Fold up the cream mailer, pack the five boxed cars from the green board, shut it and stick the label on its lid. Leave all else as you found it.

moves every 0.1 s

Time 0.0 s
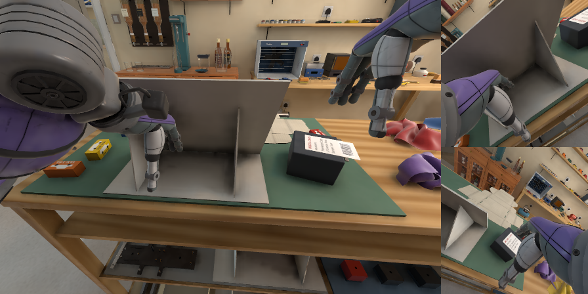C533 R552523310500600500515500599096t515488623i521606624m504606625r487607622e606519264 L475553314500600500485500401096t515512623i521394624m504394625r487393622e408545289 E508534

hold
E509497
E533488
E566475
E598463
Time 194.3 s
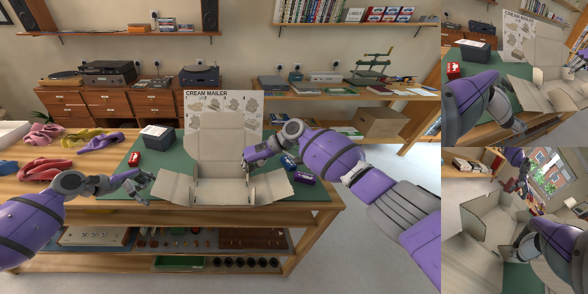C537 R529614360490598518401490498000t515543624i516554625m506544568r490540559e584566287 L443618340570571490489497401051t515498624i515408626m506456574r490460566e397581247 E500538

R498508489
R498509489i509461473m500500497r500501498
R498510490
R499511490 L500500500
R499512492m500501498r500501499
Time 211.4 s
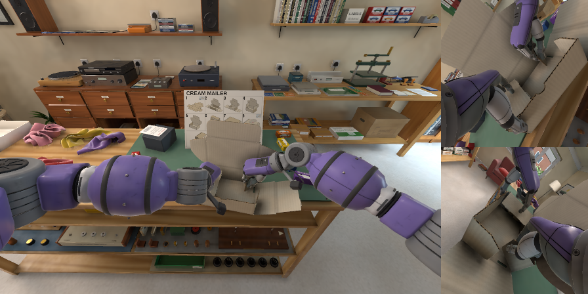C537 R529620351493598520404488524000t526548622i516554625m506545562r490544556e595571277 L491614341474593524455510411051t515499624i515411626m506456574r490460566e420553292 E500538

L502514500488499527500e544493520
L500515499489497525500i500499500e544497515
L498513496490495522500
L496511494490493520500t501500500
L493509493488491515500
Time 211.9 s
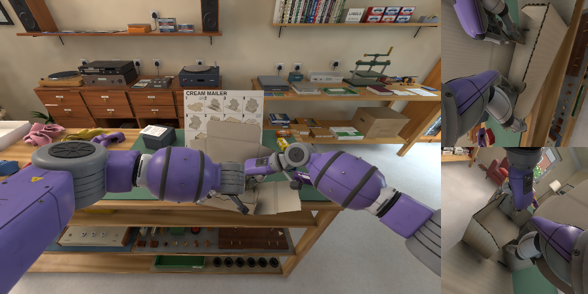C537 R529620351493598520404489524000t526549622i516555625m506545562r490544556e595571277 L489620339434575503465473410051t514498625i515408625m506456574r490460566e442552300 E500538

L492506493488489510500
L493502497494488505500
L495500502501489500500
L495498506505490498500i499503500
L495498508506491497500i498504500
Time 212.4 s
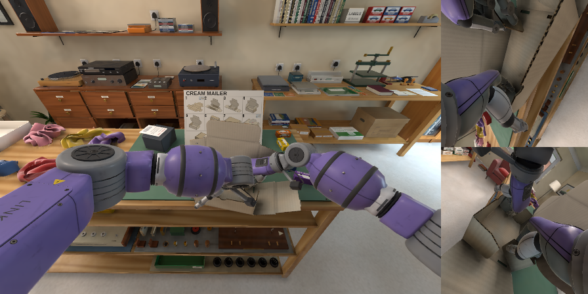C537 R529620351493598520404488524000t526549622i516555625m506545562r490544556e595571277 L486621337431570484485464408052t515498625i517407625m506456574r490460566e448554300 E500538

L495498508506492498500i497504500
Rt496532479i509460473 L495497508507492498500
L495497506507493499500i496503500
L496498504505494499500
L496499503503496500500i496501500
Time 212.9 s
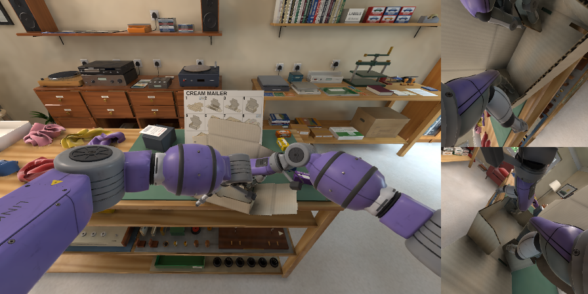C537 R529620351493598520404488524000t526550621i516555625m506545562r490544556e595571277 L486620339436575483495474404050t515498625i516410626m506456574r490460566e447555300 E500538

L496500503502498500500i496500500
hold
Li496499499
L496500502501501501500
L495500502498511501500e488493501
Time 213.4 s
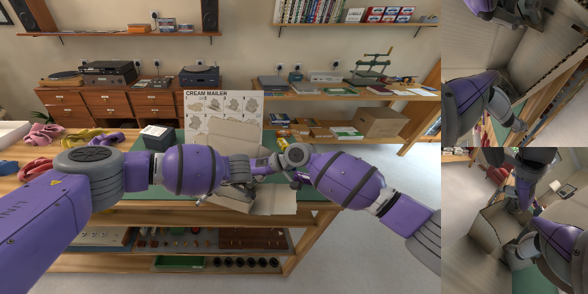C537 R529620351493598520404488524000t526550621i516555625m506545562r490544556e595571277 L485620339436575484494475403050t515498625i515409625m506456574r490460566e447555299 E500538

L494499504497521500500e480489501
L497498510500516497500i497499500
L502497516503505494500i498497500
L502497514504498492500i499496500
L500496509505496490500
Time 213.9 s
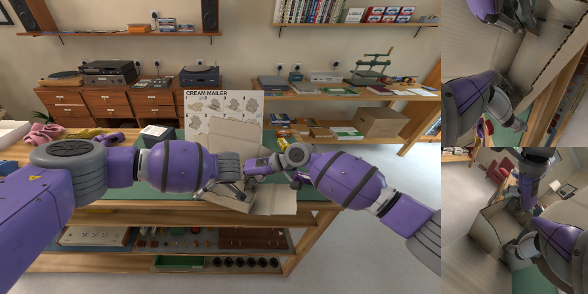C537 R529620351493598520404488524000t526550621i516555625m506545562r490544556e595571276 L485619344439579497474476406050t515498625i513410626m506456574r490460566e440551299 E500538

L497494506506496487500i500497499
Rt495531480i509459473 L495494504506496484500i500497499
L495498503503497484500i500497499
L496502503500498487500
L498503502499499492500
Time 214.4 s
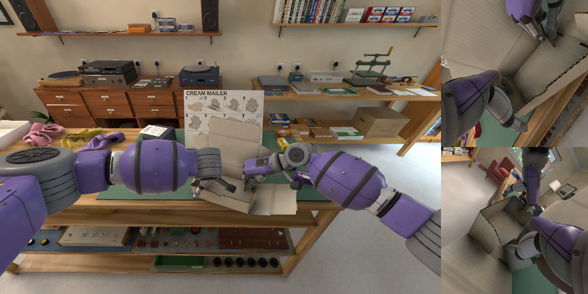C537 R529620351493598520404488524000t526550621i516555625m506545562r490544556e595571277 L485618345461592498475488404051t515498625i515408625m506456574r490460566e428553296 E500538

hold
L499501502500499499500
hold
Lt501494500i500500501
Lt501489500
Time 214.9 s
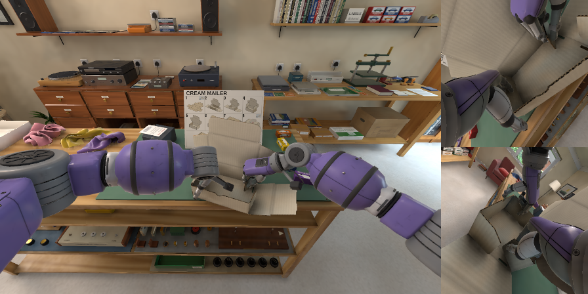C537 R529620351493598520404488524000t526550621i516555625m506545562r490544556e595571277 L485618345464593498475488404048t516495625i515407625m506456574r490460566e427553295 E500538

hold
Ri510459472
hold
Li499499499
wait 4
Lt501494500
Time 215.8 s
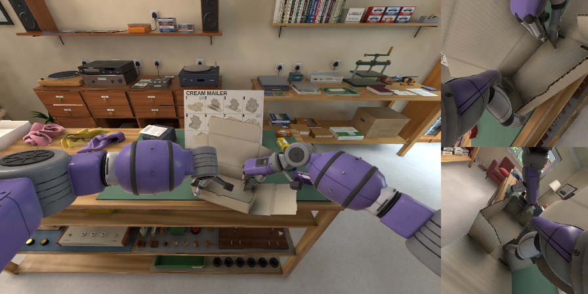C537 R529620351493598520404488524000t526550621i516555625m506545562r490544556e595571276 L485618345464593498475488404041t516487625i516407625m506456574r490460566e427553295 E500538

hold
Lt501496500
Lt500498499
Lt499497499
hold
Rt494530481 Lt499498500
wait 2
L499502503500500499500
L498505505500500498500
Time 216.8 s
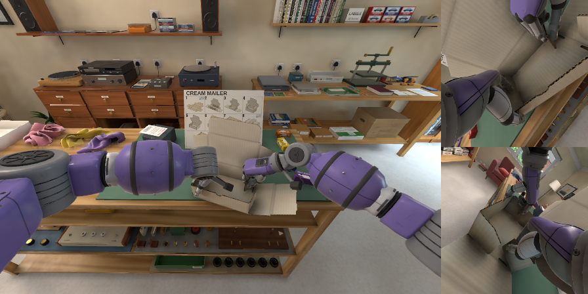C537 R529620351493598520404488524000t526549622i516555625m506545562r490544556e595571277 L485618345464593498475488404036t516482624i516407625m506456574r490460566e427553295 E500538

L497507504
L497508503500500500500
R501507501 L497508503499500500500i499498500
R501504502 L497508502i499497500
R500502503i510458471 L497508502499499501500i499496499
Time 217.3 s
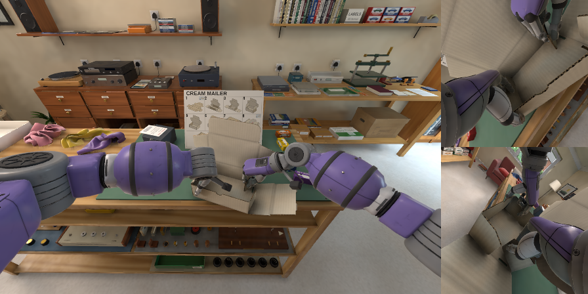C537 R529620351494598520404489524000t526549622i516555625m506545562r490544556e595571277 L484619346465594499474489404036t516483624i516408626m506456574r490461565e426554295 E500538

R500500503 L497509501499498502500i499498499
L497509501499498504500e507499503
L497509501499497506500
L497510501499497507500
L496510501499497507500
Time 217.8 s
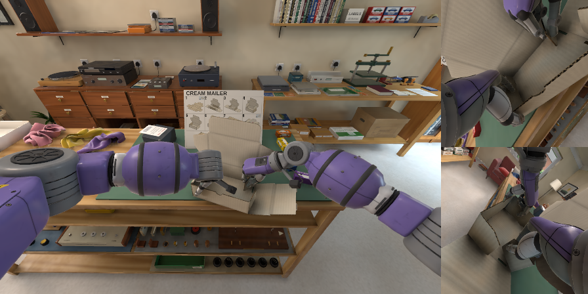C537 R529620351494598519404489524000t526549622i516555625m506545562r490544556e595570277 L484619346458591500477490403036t515483624i518408625m506456574r490460565e430553297 E500538

L496512501499498506500
L495513501499499505500
L495513501
L494511501498499502500
hold
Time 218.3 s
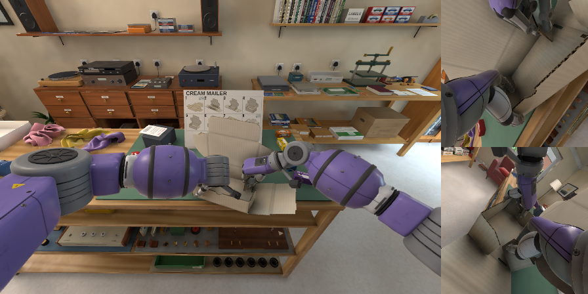C537 R529620351494598519404489524000t526549622i516555625m506545562r490544556e594570277 L485621346451587502477490403036t515483624i516407625m506456574r490460565e434554298 E500538

hold
R501501502
Lt500499500
L497502500
L499497499
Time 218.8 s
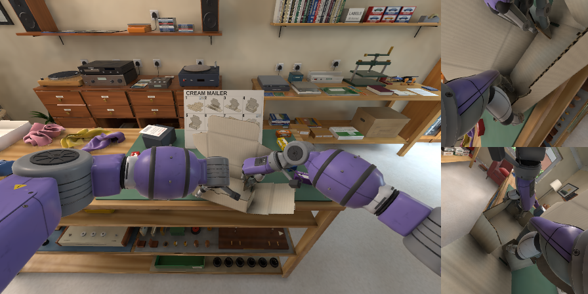C537 R528620351494598519403489524000t526549622i516555625m506545562r490544556e595570277 L484622346451587501478488403035t516481624i516406625m506456574r490460566e434555297 E500538

L502491498t500501500i500499500
L503485497t500502500
L502483497500502498500t500503500i500498500
L497486501499512494500t500504500i500497500
L492490505497522489500t500508500i499494500e460488488
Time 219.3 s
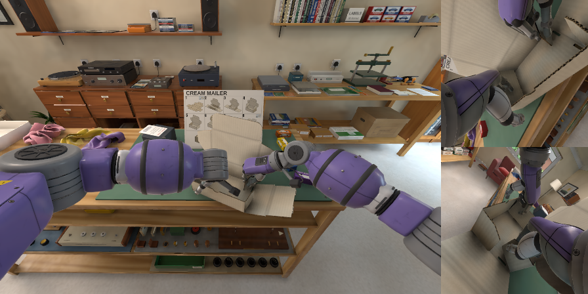C537 R529619351494598519404489524000t526549622i516555625m506545562r490544556e595570277 L485615345454589503470488405038t515483624i516404625m506456574r490460566e429551296 E500538

L489492506497527486500t500513500i499496500e455488483
L490492507497528486500t500512500e458490481
L490492507496529486500i499501501e464490481
L489492508496529486500i499502501
Rt493529481i510458470 L488490510496526486500i499503501
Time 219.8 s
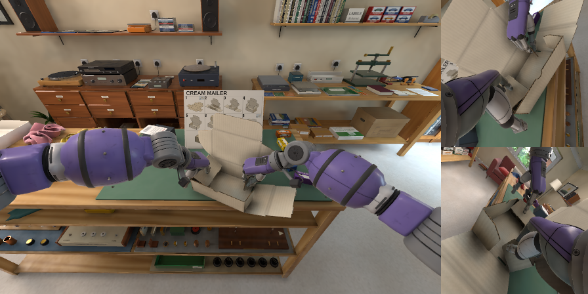C537 R529620351494598519404489524000t526549622i516555625m506545562r490544556e595570277 L480611349483598513424496435054t515497624i515400625m506456574r490460566e409545287 E500538

L488490510496523487500
L487491512495522487500i500502500
L484493514494521488500e503520498
L483495513494520488500e511524502
L489497508497513491500i501499500
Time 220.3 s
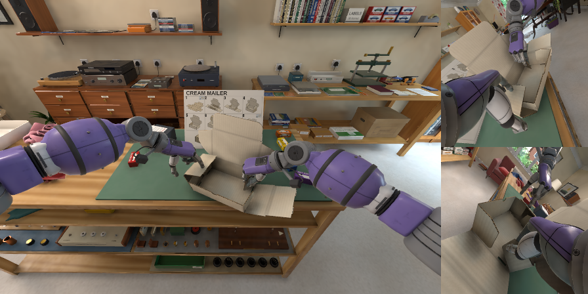C537 R529620351494598520404489524000t526549621i516555625m506545562r490544556e595570277 L473606355510599505405511470053t515497624i514403626m506456574r490460566e408550285 E500538

L497498503499505496500
hold
hold
hold
hold
hold
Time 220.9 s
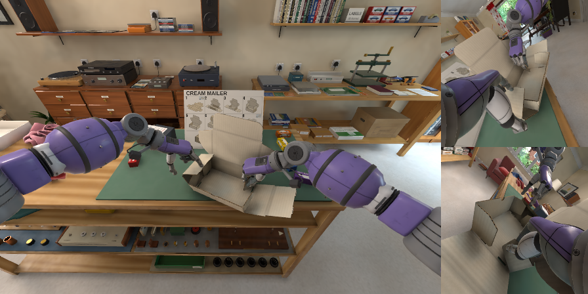C537 R529620351494598520404489524000t526549621i516555625m506545562r490544556e595570277 L472606355514599503405514474053t515497624i515402626m506456574r490460566e409552286 E500538

hold
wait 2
R500502500t492529482 L495492504496487499500
R500503499 L488485506492473498500
R500505499 L482491505491469498500i500502500
R500506499 L481502503491469498500i500503500
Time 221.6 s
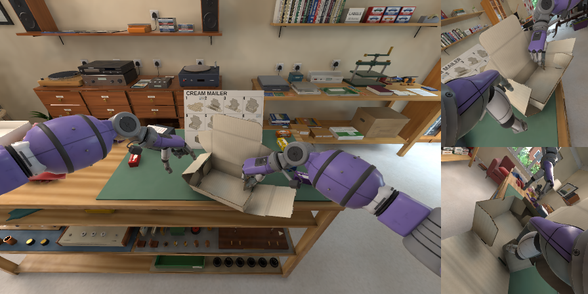C537 R529620352494598520404489524000t526549622i516555625m506545562r490544556e595571277 L467603357516599498421511439052t515497624i515404626m506456574r490460566e404548283 E500538

R501507500 L484508501490468498500i500504500e486489491
R501507500 L488510500490468498500i500504500e490487494
L495512499491469498500
L501515499491468497500
L506524497490468497500
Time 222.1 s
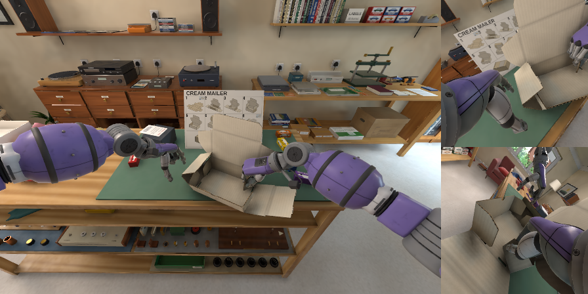C537 R529620352494598520404489524000t526549621i516555625m506545562r490544556e595571277 L463610356524597492471499404050t516497624i515408626m506456574r490460566e400543280 E500538

L510527496491470498500
L508518498495481499500
R502507499
hold
hold
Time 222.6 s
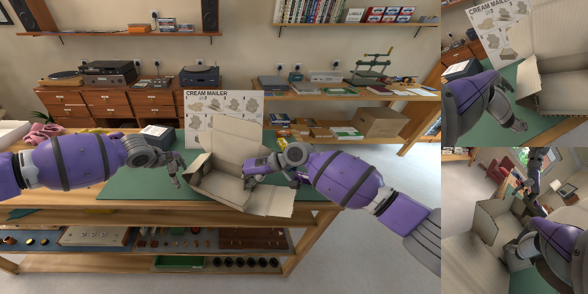C537 R529620352494598520404489524000t526550621i516555625m506545562r490544556e595571277 L466616355527596491492493401050t516497624i515408626m506456574r490460566e402546282 E500538

L508500497502497502500
L515499494504494504500
L517497493507494504500
L515496494510494504500
L515497498509498504500
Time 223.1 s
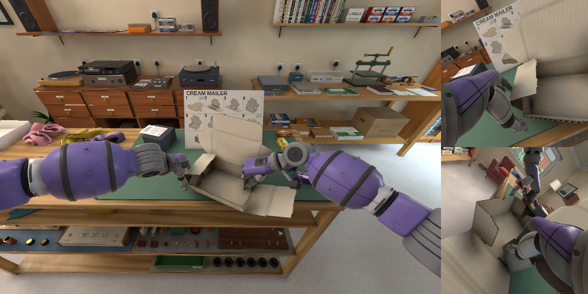C537 R529620352494598520404489524000t526550621i516555625m506545562r490544556e595571277 L473614353521598505502505400050t516497624i515408626m506456574r490460566e404549282 E500538

L516497504508502505500i500500499e510502508
L515497508506504505500
L513498508505505504500t500501500
L511499507504506504500
Rt491528483i510458470 L510499505504505504500
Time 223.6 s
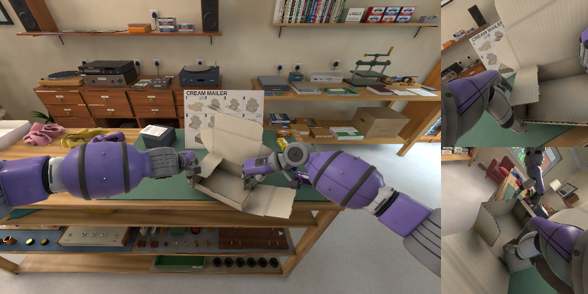C537 R529620352494598520404489524000t526549621i516555625m506545562r490544556e595571277 L479613356513598514493515401051t515499624i514408625m506456574r490460566e409549286 E500538

L507497502507504504500
L505496499510504504500i502500501
L505495498510506504500
L506496497508508505500t500499500
L508498497505509507500
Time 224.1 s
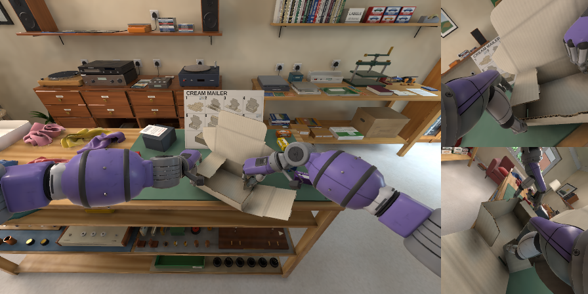C537 R529620352494598520404489525000t526549622i516554625m506545562r490544556e595571277 L481611356506596528482529406052t515499624i514407625m506456574r490460566e409551286 E500538

R500508499 L508501498502509509500
L509502498500508511500i503502500e511491510
L511504498498506514500i504502501e516489514
L514506498495505519500e527488519
L515510498491505524500i506504501e537486523
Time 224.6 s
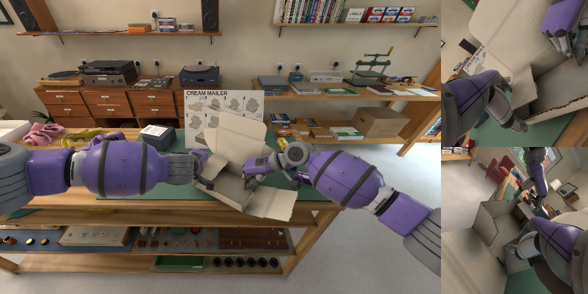C537 R529620352494598520404489525000t527549622i516553624m506545562r490544556e595571277 L483612357482595526467519408052t515499624i511407625m506456574r490460566e416547292 E500538

L515514498488505528500i507504501e547487524
L515522496485506531500i508505501e555492522
L515526492482508532500i509508502
R502501502500500500500 L502501502500500499500i510510503
L501502501501500494500i510511503
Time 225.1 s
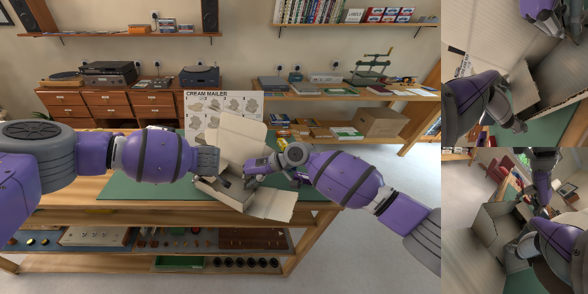C537 R529620352494598520404490525000t527550621i517553624m506545562r490544556e594570277 L482612359457588520467506406053t515499624i516407625m506456574r490460566e431542299 E500538

Lt501498501i509509503
hold
hold
R500502501 L502506498497502501500t499498500i503503500
Rt488528483i509459470 L502506498t499492500i501507500m500500499r500504503
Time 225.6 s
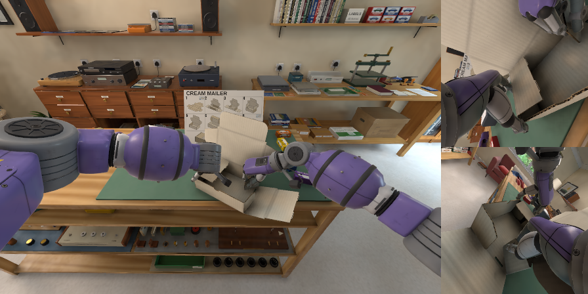C537 R530620352495598520404490525000t528550621i517553624m506545562r490544556e595570277 L483611359452586519465502406052t516500625i516410626m506456574r490460566e433541299 E500538

Lr500500508
Lt500494501i502505501r499498510
Lt500498501i503504501r499497510
Li503504501r499496510
Li503503501r499495510
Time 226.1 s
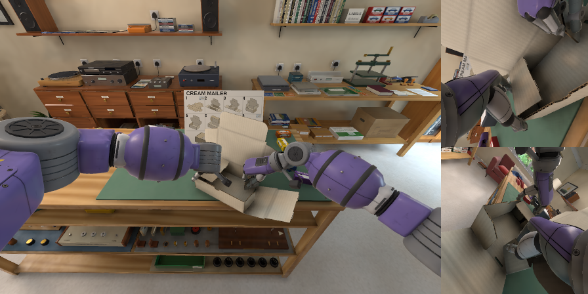C537 R530620352495598520404490525000t527550621i517553624m506545562r490544556e595570277 L483611359452586519465501406049t516497625i515410626m506456574r489458581e433541299 E500538

Lr500494510
Li503502501r500493510
Lr500492509
hold
hold
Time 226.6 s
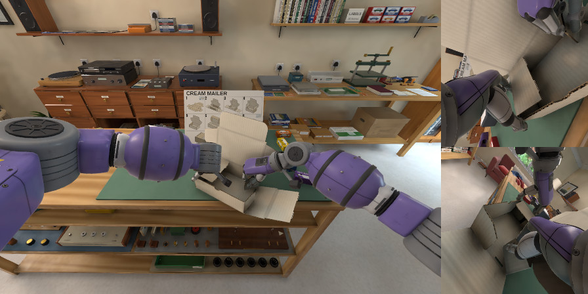C537 R530620352495598520404490525000t527550621i517553624m506545562r490544556e595571277 L483611359452586519465501406049t515497625i515409626m506456574r489448595e433541299 E500538

Lr500508501
Lr500495506
Lr499490508
Lr499488508
Lr499493506
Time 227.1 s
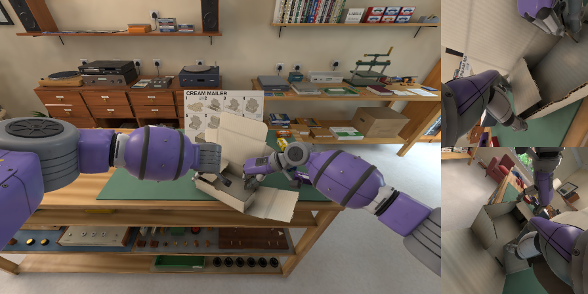C537 R530620352495598520404490525000t527550621i517553624m506545562r490544556e595571277 L483611359452586519465501406049t515497625i515409626m506456573r488440605e433541299 E500538

Rt487528483 Lr500496505
Lr500496505
Lr500497504
hold
hold
R500503501 L499505498497499490500
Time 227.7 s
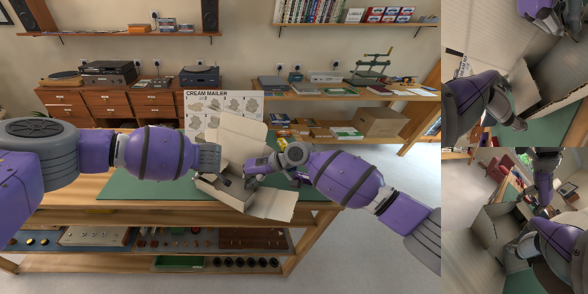C537 R530620352495598520404490525000t527550621i517553624m506545562r490544556e595571277 L483611359452586519465501406049t515497625i515409626m506456573r488435611e433541299 E500538

R500504500 L497506497497497479500
R499506500 L496506497498497474500e466509485
R499507500 L496506498498497472500r500496504e465510482
L496505498497499471500e465512480
Rt486528482i509459469 L495505498497502471500r500496504e467513478
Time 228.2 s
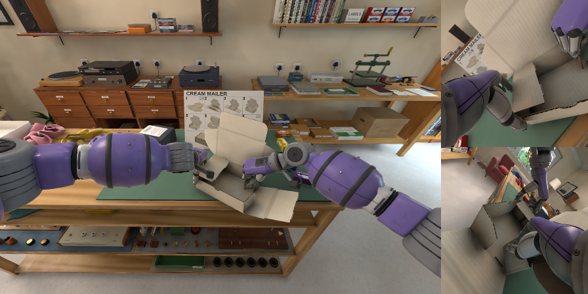C537 R529621352495598520404490525000t527550621i517553624m506545562r490544556e595571277 L483613358495599515473513404049t515496625i516408626m506456573r488432614e416547292 E500538

L495504499498503473500r500496504e471512478
L496502500499503477500r500496503e479509482
L497501500499502486500r500495503e488506489
L499500500r500495503
L500500500500500499500r500495503
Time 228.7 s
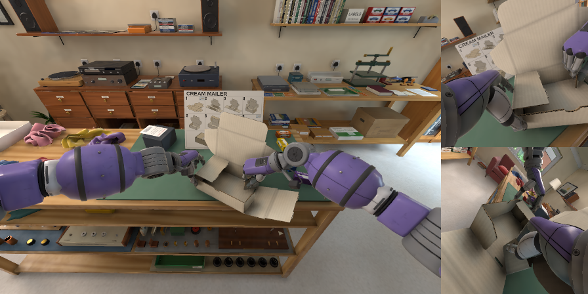C537 R529621352495598520404490525000t527550621i517553624m506545562r490544556e595571277 L482614358528595512475519405048t515496625i517409627m506456573r488424620e407551284 E500538

hold
hold
hold
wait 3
R500508500 L500501500
R500509500 L499502500
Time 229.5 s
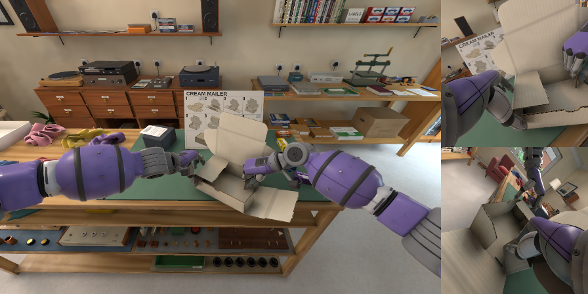C537 R529621352495598520404489525000t527550621i517553624m506545562r490544556e594571277 L482614358528595512476519405048t515496625i517410627m506456573r488421622e406551284 E500538

L497503501
R500509499 L495503503
L494502504
L494500505
hold
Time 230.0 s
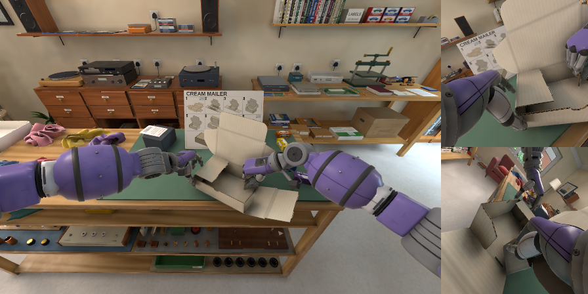C537 R529621353495598520404490525000t527550621i517553624m506545562r490544556e594571277 L480615359528595512475519405047t515496625i518412627m506456573r488421622e406551284 E500538

hold
L500501501
hold
hold
hold
